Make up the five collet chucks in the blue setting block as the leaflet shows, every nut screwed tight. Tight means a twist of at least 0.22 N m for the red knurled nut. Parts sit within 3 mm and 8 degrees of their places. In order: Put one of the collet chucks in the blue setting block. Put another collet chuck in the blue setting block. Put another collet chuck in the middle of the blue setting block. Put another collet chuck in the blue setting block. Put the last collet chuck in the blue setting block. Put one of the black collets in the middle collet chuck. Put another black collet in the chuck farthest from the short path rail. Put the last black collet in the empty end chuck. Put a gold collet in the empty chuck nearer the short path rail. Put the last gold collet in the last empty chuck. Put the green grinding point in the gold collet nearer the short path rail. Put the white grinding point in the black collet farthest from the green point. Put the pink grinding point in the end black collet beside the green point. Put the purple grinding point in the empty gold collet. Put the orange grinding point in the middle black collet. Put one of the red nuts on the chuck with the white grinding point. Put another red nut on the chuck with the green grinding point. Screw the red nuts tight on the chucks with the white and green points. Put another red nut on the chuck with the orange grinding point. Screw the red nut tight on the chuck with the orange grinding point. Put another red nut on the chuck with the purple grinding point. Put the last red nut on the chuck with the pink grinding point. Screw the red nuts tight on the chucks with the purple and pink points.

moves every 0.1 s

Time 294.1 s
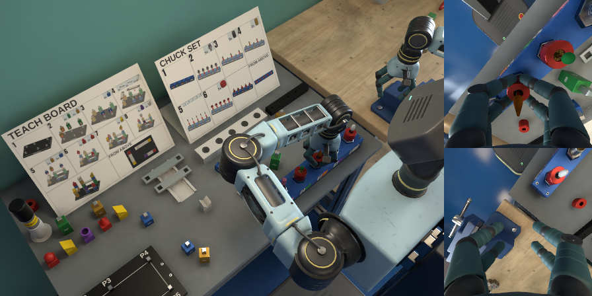C555 R630734466500600500402500520044t518470631i519530631m481530631r481470631e696690428 L573760421500600501402500521003t519510628i519490629m481485629r481516630e510697378

L500499498500554500500t499491496i500518490m500521490r500477489
L500499498500557500500t499489495i500521488m500524488r500474486
L500499499500558500500t499487493i500524485m500527485r500470483
L500499499500558500500t499485492i500527483m500530483r500468481
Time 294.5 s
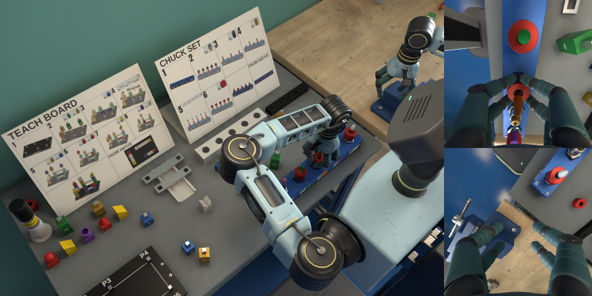C555 R630734466500600500402500520044t518470631i519530631m481530631r481470631e696690428 L573760421500600500438500579003t519510628i519491629m481486629r481516630e510697378

L500499499500558501500
L500499498501559501500
L500499498501559500500
L500499498501558500500
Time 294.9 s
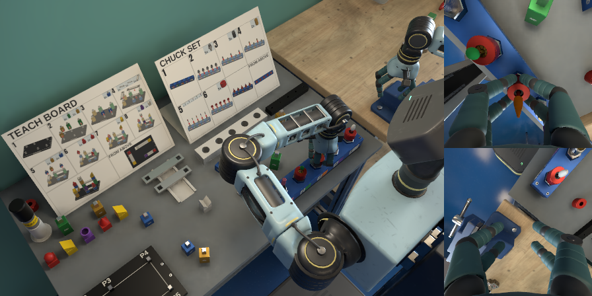C555 R630734466500600500402500520044t518470631i519530631m481530631r481470631e696690428 L573760422500600500506500600002t519509628i519491628m481486629r481516630e510697378

L500499498500558500500
L501499498500556500500
L501499498500547500500
L501499498501536500500
